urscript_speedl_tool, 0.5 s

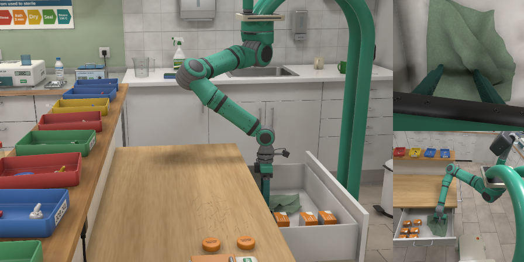R 274 816 1676, 2 100 -5, -5 -5 -100, 77. Camera 1507, 0 29 96, 100 1 0

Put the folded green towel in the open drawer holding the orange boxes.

speedl(in_tool([0.059, 0.020, -0.080, 0.09, 0.12, 0.04]), a=5)
rq_move(133)
